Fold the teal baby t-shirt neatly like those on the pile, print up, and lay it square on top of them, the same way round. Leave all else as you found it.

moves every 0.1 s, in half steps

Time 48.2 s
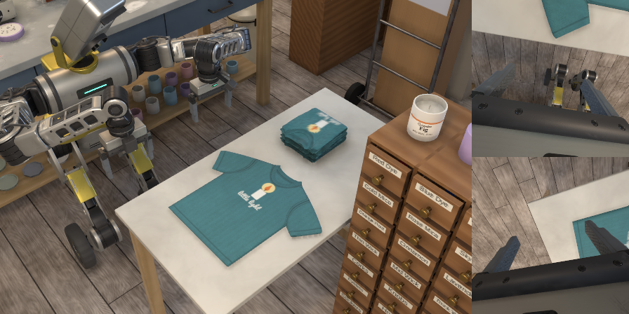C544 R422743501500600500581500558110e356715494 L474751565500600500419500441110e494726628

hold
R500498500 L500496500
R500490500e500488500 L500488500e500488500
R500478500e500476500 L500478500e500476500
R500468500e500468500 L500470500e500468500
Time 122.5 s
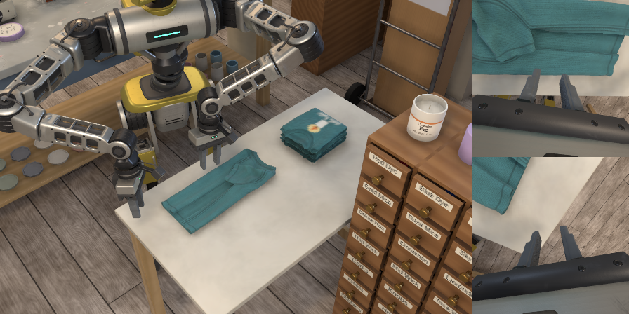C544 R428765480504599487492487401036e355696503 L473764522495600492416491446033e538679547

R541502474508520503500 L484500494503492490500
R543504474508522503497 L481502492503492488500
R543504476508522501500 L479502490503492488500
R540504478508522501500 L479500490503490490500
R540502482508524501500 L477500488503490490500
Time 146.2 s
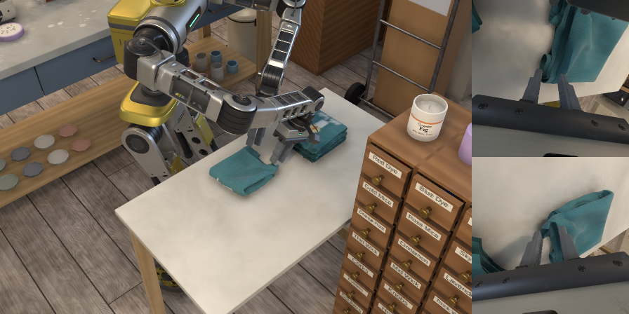C544 R522773534458588478434453441029e494701503 L505774553473588460434453441028e538702641

R502488504511500487507 L504488502511500487507
R502486502514500485500 L502486500514500485500
R502484500514500485506 L502486498514500485506
R502484500511500487500 L500484498511500487500
R500484500511500487505 L498482500511500487505
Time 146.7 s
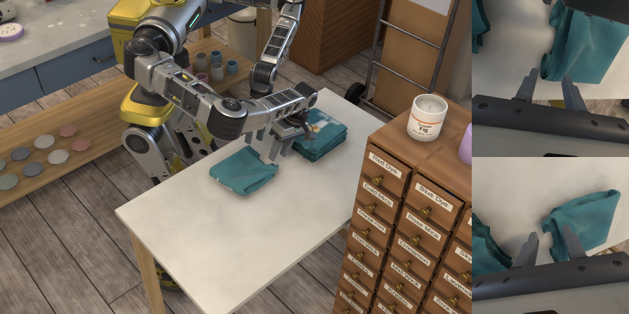C544 R522769535470595489429470436047e488698494 L505770553485594471429469437046e538695634

R498484498511500489500 L496484500511500487500
R496484498509500489500 L496486498509500489500
R498490500507500493500 L498490498507500495500
L498496500502500498500
hold
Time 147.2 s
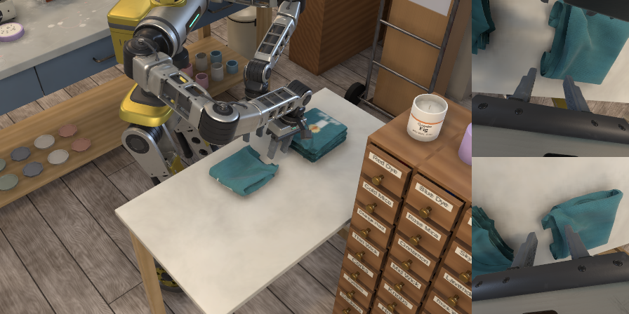C544 R522766534476597495427479435047e484697489 L505767553492597476427478435046e537691628

hold
R496508498 L498506496502500498500
R492516495502500498504 L497514494502500496505
R493520493504500496500 L497520492502500496500
R493522493505500494500 L497522492504500496503
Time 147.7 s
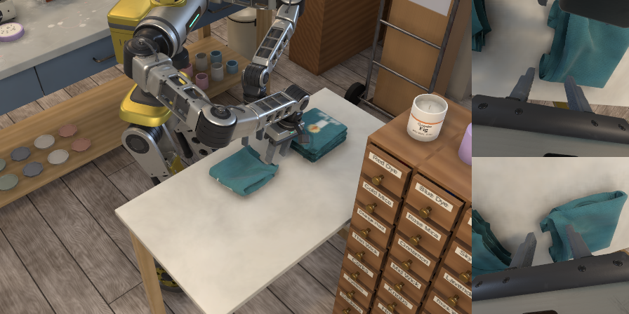C544 R521770533478598497427481434051e482698488 L504770552494597478427481435051e536692626

R495524493507500495500 L497524492505500494500
R495526493507500495500 L497524492505500492500
R496526496505500494500 L498524496505500494500
R500524500504500496500 L500522496503500494500
R502524500 L500522498
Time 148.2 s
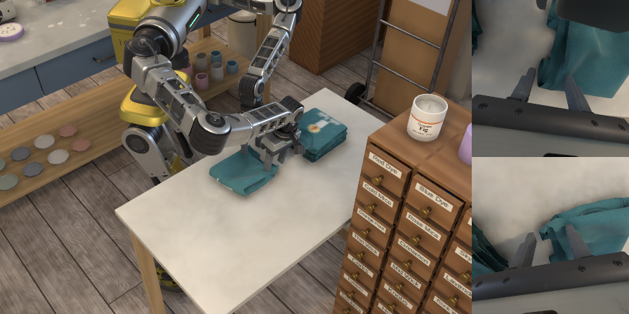C544 R520777532482598502426488433051e478701485 L504777550500598482426488434049e534694620

R502522498502500498500 L498522500502500498504
R500520498 L500520502
R500518498 L500518502
R502516500 L500516502500500500497
R500512502 L500514500
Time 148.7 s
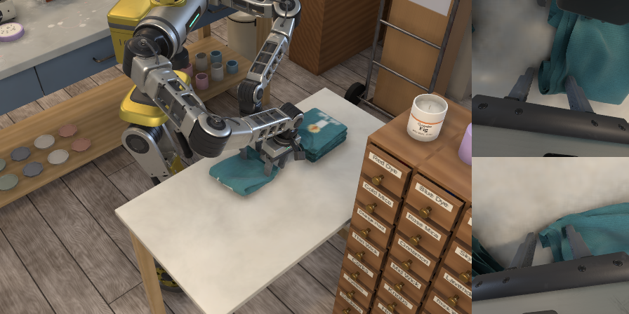C544 R520781532483598502426489433051e478704486 L504781550500598483426488434051e533697619

R500510502 L500512502
hold
hold
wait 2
R498508500500500500496 L500512500500500502495
R496508500500500502492 L498512498500500502491
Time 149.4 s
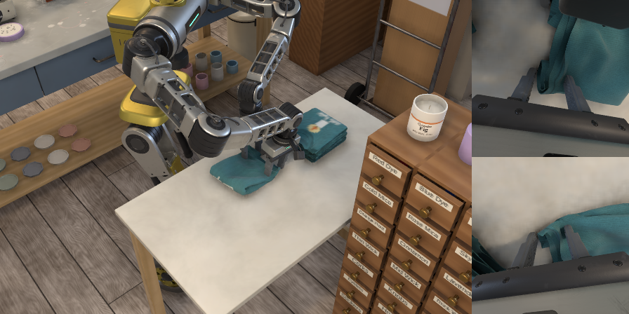C544 R520781532483599501426488434043e478704486 L504781550500598482426488434042e533697619

R494508499 L494512495
R494508497500500502494 L496512498500500502495
R492506497 L494510497498500502500
R494506497500500502496 L498510498498500502496
R494506495 L496510498
